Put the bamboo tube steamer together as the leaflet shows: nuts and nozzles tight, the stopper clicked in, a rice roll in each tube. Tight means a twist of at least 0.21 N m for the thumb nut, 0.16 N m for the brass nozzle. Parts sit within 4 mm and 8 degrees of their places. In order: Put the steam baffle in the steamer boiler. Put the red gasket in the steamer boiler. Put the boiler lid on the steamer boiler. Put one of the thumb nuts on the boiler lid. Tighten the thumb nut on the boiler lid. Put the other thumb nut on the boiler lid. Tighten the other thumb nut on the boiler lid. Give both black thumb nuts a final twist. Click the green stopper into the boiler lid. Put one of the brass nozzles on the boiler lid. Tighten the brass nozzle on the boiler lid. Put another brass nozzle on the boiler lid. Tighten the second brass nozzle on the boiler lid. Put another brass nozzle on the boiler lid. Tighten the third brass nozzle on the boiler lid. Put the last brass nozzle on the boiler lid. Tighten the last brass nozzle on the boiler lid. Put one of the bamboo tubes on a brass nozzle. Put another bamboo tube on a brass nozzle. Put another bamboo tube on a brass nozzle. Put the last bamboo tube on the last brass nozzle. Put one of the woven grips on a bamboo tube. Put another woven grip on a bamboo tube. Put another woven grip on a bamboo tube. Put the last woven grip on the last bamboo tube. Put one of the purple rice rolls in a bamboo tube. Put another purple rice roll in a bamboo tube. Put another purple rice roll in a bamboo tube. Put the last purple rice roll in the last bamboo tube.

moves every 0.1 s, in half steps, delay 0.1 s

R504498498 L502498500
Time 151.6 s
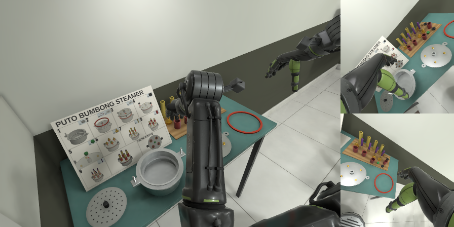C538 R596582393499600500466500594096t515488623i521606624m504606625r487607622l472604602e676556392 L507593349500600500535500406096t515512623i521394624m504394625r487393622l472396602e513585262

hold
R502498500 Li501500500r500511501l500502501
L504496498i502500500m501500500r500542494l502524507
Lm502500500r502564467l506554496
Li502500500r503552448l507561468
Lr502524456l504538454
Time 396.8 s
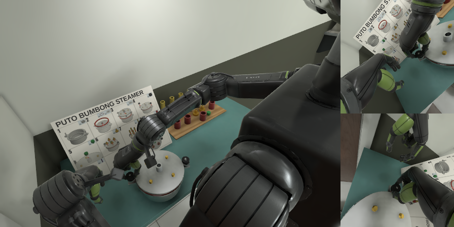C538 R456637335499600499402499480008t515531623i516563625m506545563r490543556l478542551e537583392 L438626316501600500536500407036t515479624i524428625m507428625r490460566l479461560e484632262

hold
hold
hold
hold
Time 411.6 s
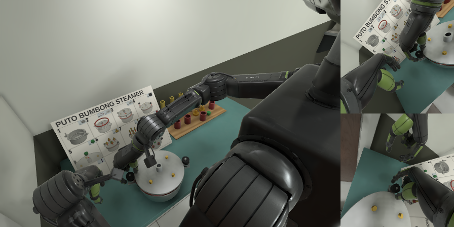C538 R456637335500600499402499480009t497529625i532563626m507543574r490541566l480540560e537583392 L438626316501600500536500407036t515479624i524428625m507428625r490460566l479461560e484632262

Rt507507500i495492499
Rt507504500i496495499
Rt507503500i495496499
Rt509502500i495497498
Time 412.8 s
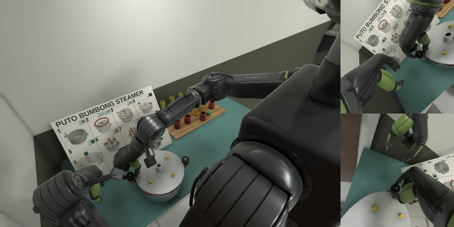C538 R456637336499600499402499480013t515527625i515566626m507543574r490541566l480540560e537583392 L438626316501600500536500407036t515479624i524428625m507428625r490460566l479461560e484632262

Rt499495500i500504500
Rt492498500i507502500
Rt485503500i514497500
Rt483508500i517493500
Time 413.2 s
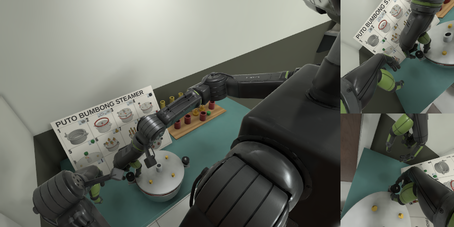C538 R456637335499600499402499480019t514523625i517570626m507543574r490541566l480540560e537583392 L438626316501600500536500407036t515479624i524428625m507428625r490460566l479461560e484632262

Rt488509500i511491500
Rt496509500i503492499
Rt504509500i497492499
Rt507509499i495492498
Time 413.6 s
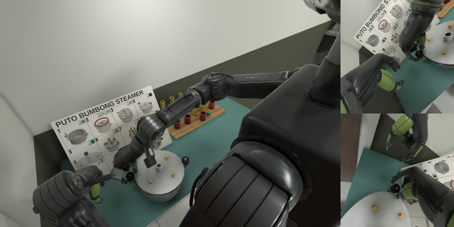C538 R456637335500600499402499480007t497531625i533562626m507543574r490541566l480540560e537583392 L438626316501600500536500407036t515479624i524428625m507428625r490460566l479461560e484632262

Rt507505500i496495499
Rt507504500i496496499
Rt507503500i495496499
Rt508503500i495497499
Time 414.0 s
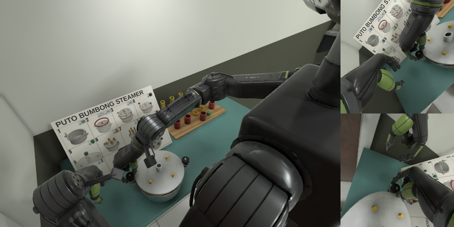C538 R456637335499600499402499480003t500533625i530560626m507543574r490541566l480540560e537583392 L438626316501600500536500407036t515479624i524428625m507428625r490460566l479461560e484632262

Rt509503499i495497498
Rt509503499i494497498
Rt510504499i494496498
Rt509505499
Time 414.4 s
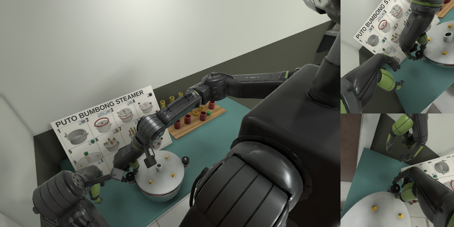C538 R456637335500600499402499480009t503530625i525563626m507543574r490541566l480540560e537583392 L438626316501600500536500407036t515479624i524428625m507428625r490460566l479461560e484632262

Rt508506499i496495498
Rt503499500i498501500
Rt501496500i500504500
Rt500496500
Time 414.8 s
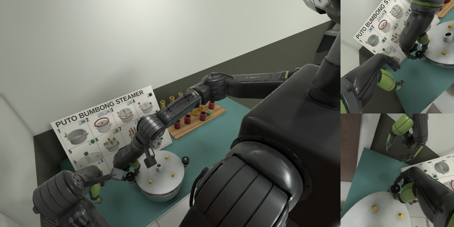C538 R456637335500600499402499480013t509527625i520566626m507543574r490541566l480540560e537583392 L438626316501600500536500407036t515479624i524428625m507428625r490460566l479461560e484632262

Rt496498500i504502500
Rt492502500i508498500
Rt489506500i510495500
Rt490507500i509493500
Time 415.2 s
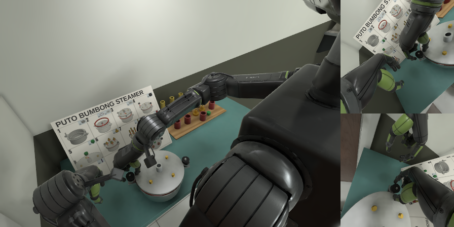C538 R456637335500600499402499480017t505524625i525569626m507543574r490541566l480540560e537583392 L438626316501600500536500407036t515479624i524428625m507428625r490460566l479461560e484632262

Rt497508499i504493499
Rt503508500i498492499
Rt507508500i495492498
Rt507505500i495494499
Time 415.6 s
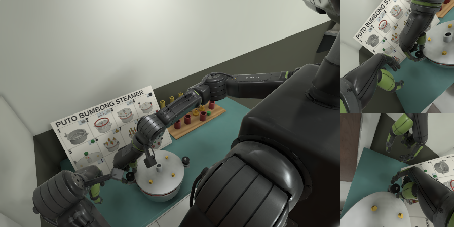C538 R456637335500600499402499480004t498533625i532560625m507543574r490541566l480540560e537583392 L438626316501600500536500407036t515479624i524428625m507428625r490460566l479461560e484632262

hold
Rt506504500
Ri497496498
Rt506504500
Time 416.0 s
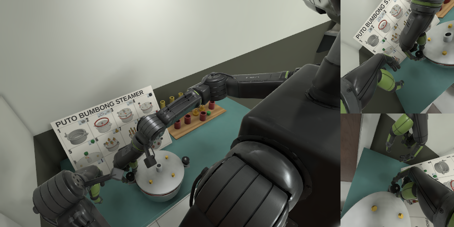C538 R456637335499600499402499480003t500534625i530559626m507543574r490541566l480540560e537583392 L438626316501600500536500407036t515479624i524428625m507428625r490460566l479461560e484632262

Rt507504500i497496499
Rt507503500i496496499
hold
hold
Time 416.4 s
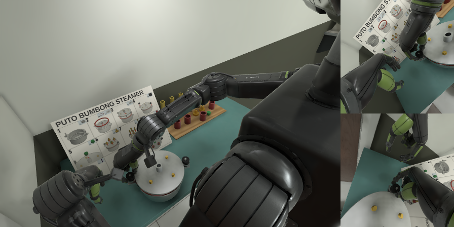C538 R456637335499600499402499480005t501533625i529561626m507543574r490541566l480540560e537583392 L438626316501600500536500407036t515479624i524428625m507428625r490460566l479461560e484632262

Rt505506499
Rt502503500i499497499
Rt499499500i502502499
Rt498497500i504504500
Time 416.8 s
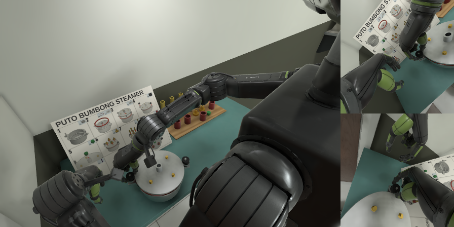C538 R456637335499600499402499480006t501532625i528562626m507543574r490541566l480540560e537583392 L438626316501600500536500407036t515479624i524428625m507428625r490460566l479461560e484632262

Rt501495500i501505500
R502498500t506493500i495506500
Rt511493500i488506500
Rt513495500i488504500
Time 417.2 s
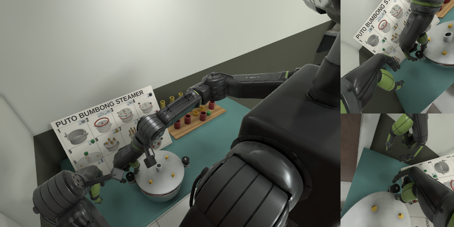C538 R456637335499600499402499480015t504526625i527568626m507543574r490541566l480540560e537583392 L438626316501600500536500407036t515479624i524428625m507428625r490460566l479461560e484632262

Rt499501500i502499500
Rt500501500i500499500r500499500
Rt503499500i496501500l500499500
hold
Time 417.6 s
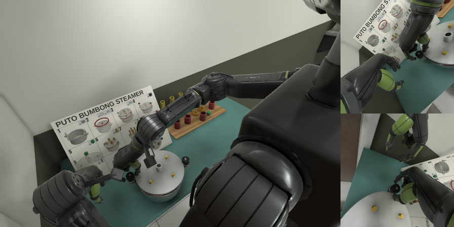C538 R456637335500600499402499480017t509524625i522569626m507543574r490541566l480540560e537583392 L438626316501600500536500407036t515479624i524428625m507428625r490460566l479461560e484632262

hold
Rl499500500
R504496500t501501500i499500500
R504492500
R504492500
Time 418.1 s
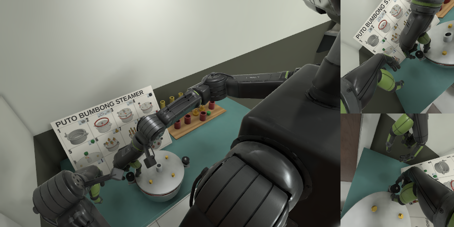C538 R456637335500600499402499480020t514522625i515571626m507543574r490540566l479539560e537583392 L438626316501600500536500407036t515479624i524428625m507428625r490460566l479461560e484632262

hold
hold
Rt500506500i500493500
hold
Rt500506500i500492500
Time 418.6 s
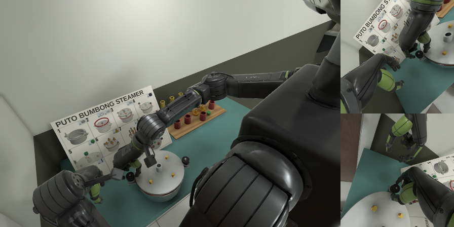C538 R456636335500600499402499480018t515524625i515570626m507543574r490540566l478539560e537583392 L438626316501600500536500407036t515479624i524428625m507428625r490460566l479461560e484632262

Rt500502499i500496499
Rt500507498i501492498m500500499r500500498l501500499
Ri501492497m500500497r500500497l501500497
Ri501492498
Rm500500497r500500497l500500497
Rm500500497r500500497l500500498
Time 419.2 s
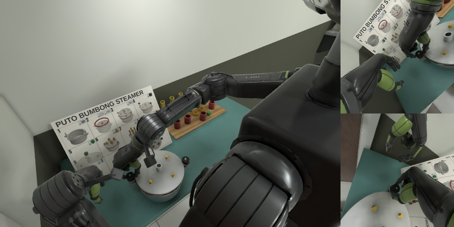C538 R456636335500600499402499480013t515527625i515566626m507544572r490540564l479539557e537583392 L438626316501600500536500407036t515479624i524428625m507428625r490460566l479461560e484632262

Rm500500497l500501498
hold
Rm500500497r500501498l500501499
hold
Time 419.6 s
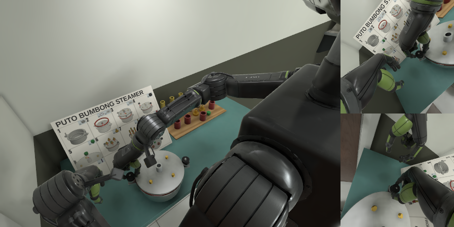C538 R456636335500600499402499480013t515527624i515567626m507544568r490540561l479540555e537583392 L438626316501600500536500407036t515479624i524428625m507428625r490460566l479461560e484632262

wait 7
Rt500503499i500497499m500500501r500500501l500500501
Rt500496500i500504500m500500502r500500502l500500502
Rt498495500i501505500m500500503r500500503
Rt493497500i507503500m500500503l500500502
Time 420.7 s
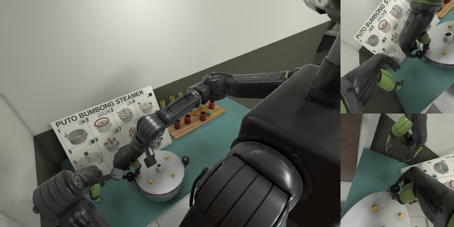C538 R456636335500600499402499480016t515526624i515569626m507544567r490541561l479540555e537583392 L438626316501600500536500407036t515479624i524428625m507428625r490460566l479461560e484632262

Rt487502500i513498500m500500503r500500502l500500502
Rt484507500i515493500r500499502
Rt488509500i511492500m500500502l501500502
Rt496509500i504492500r500500502
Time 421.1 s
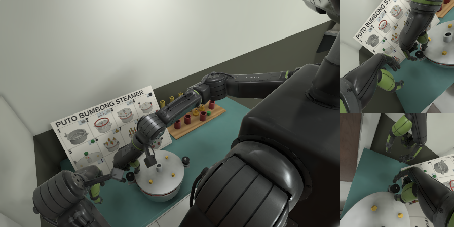C538 R456636335500600499402499480013t500527625i529567626m507544571r490540564l479540558e537583392 L438626316501600500536500407036t515479624i524428625m507428625r490460566l479461560e484632262

Rt504509500i498492499
Rt507509499i495492498m500500501
Rt507505500
Rt507504500i496496499l500499501
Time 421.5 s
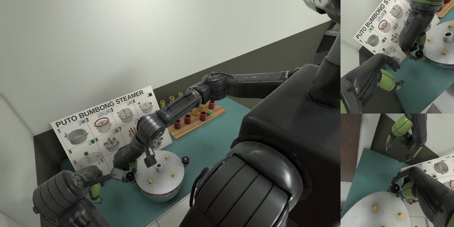C538 R456636335500600499402499480003t499534625i530560626m507544572r490541565l479540559e537583392 L438626316501600500536500407036t515479624i524428625m507428625r490460566l479461560e484632262

Rt508503500i495496499m500500501r500500501
Rt509503500i494497499
Rt510503499i493497498
Rt511503499i492497498
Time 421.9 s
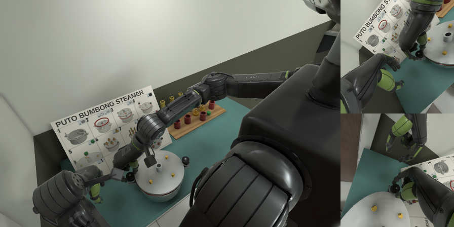C538 R456636335499600499402499480007t502531625i526563626m507543573r490541566l479539560e537583392 L438626316501600500536500407036t515479624i524428625m507428625r490460566l479461560e484632262

Rt512504498i493496498
Rt511506498i494495498
Ri496494498
Rt504499500i497501500
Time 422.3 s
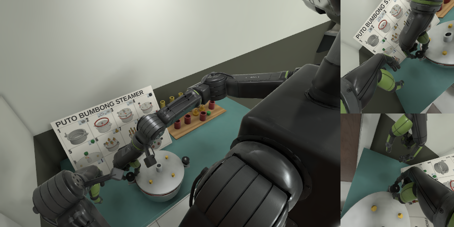C538 R456637335499600499402499480013t512528625i517567626m507544573r490541566l479539560e537583392 L438626316501600500536500407036t515479624i524428625m507428625r490460566l479461560e484632262

Rt502496500i498504500
Rt501495500i499504500
Rt497497500i504503500
Rt489501500i510499500
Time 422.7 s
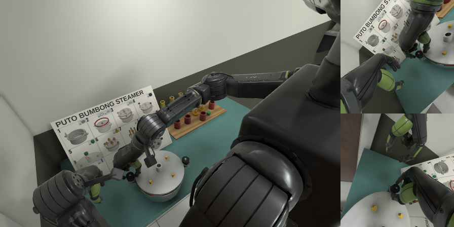C538 R456636335499600499402499480018t515524625i515570626m507544573r490541566l479539560e537583392 L438626316501600500536500407036t515479624i524428625m507428625r490460566l479461560e484632262

Rt484506500i515495500
Rt485508500i514492500
Rt493508500i507492500
Rt501509500i500492499
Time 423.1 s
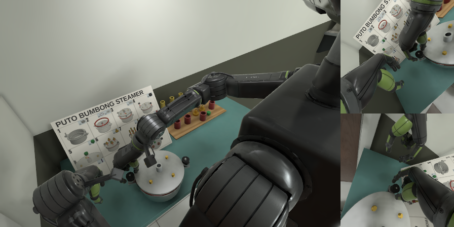C538 R456636335500600499402499480011t497529625i532565626m507544573r490541566l479539560e537583392 L438626316501600500536500407036t515479624i524428625m507428625r490460566l479461560e484632262

Rt506509500i495491499
Rt507506500i495494499
Rt507504500
Ri496497498
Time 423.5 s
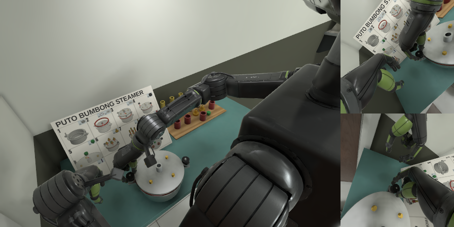C538 R456636335499600499402499480003t499534625i529560626m507544573r490541566l479539560e537583392 L438626316501600500536500407036t515479624i524428625m507428625r490460566l479461560e484632262

Rt508503499i495497498
Rt510503499i494498498
Rt511503499i493497499
Rt511504499i493497499
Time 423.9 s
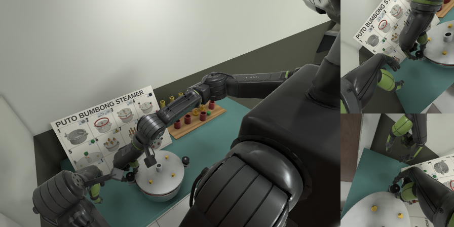C538 R456636335500600499402499480008t504531625i525564626m507544573r490541566l479539560e537583392 L438626316501600500536500407036t515479624i524428625m507428625r490460566l479461560e484632262

Rt511505498i493495498
Rt509506498i494494498
Rt506500500i496500500
Rt503498500i498502500
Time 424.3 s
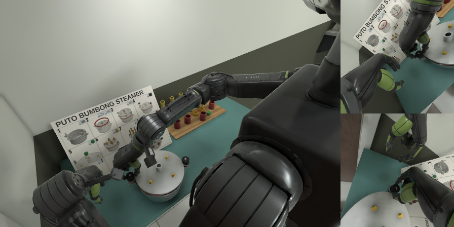C538 R456636335499600499402499480013t513527625i516567626m507544573r490541566l479539560e537583392 L438626316501600500536500407036t515479624i524428625m507428625r490460566l479461560e484632262

Rt502496500i500504500
Rt498496500i502503500
Rt492499500i508501500
Rt486503500i513497500
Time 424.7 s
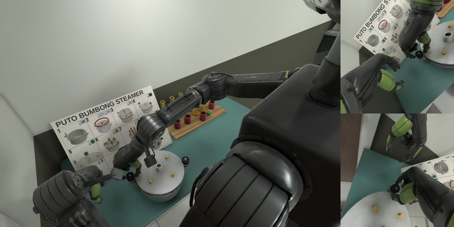C538 R456636335499600499402499480019t514523625i516570626m507544573r490541566l479539560e537583392 L438626316501600500536500407036t515479624i524428625m507428625r490460566l479461560e484632262

Rt485508500i515493500
Rt490509499i510492499
Rt497509499i502492499
Rt504509500i496492499
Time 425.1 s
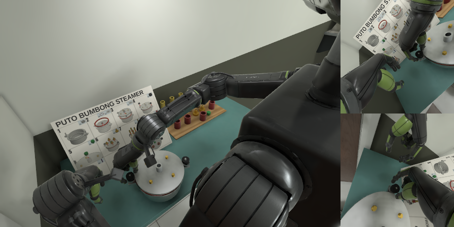C538 R456636335500600499402499480008t497531625i532563626m507544573r490541566l479539560e537583392 L438626316501600500536500407036t515479624i524428625m507428625r490460566l479461560e484632262

Rt506508500i494492499
Rt507505500i496495499
Rt507504500i496496499
R502498500t508503499i495496498
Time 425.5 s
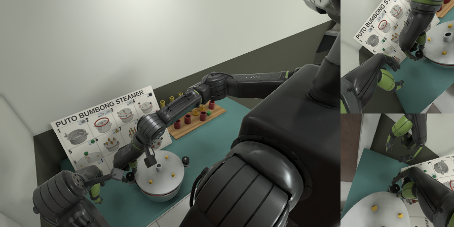C538 R456636335499600499402499480004t499533625i529561626m507544573r490541566l479539560e537583392 L438626316501600500536500407036t515479624i524428625m507428625r490460566l479461560e484632262

Rt509503499i494497498
Rt511503499i494497498
Rt511504499i493496498
Rt511505499i493496499
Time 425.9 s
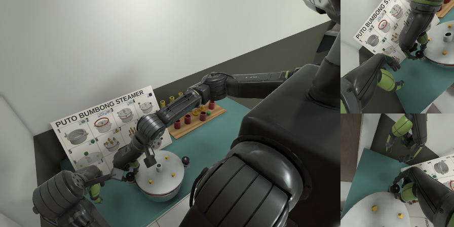C538 R456636335500600499402499480010t505529625i523564626m507544573r490541566l479539560e537583392 L438626316501600500536500407036t515479624i524428625m507428625r490460566l479461560e484632262

Rt510506498i494495498
Rt508507498i496494498
Rt504499500i497501500
Rt502496500i499504500
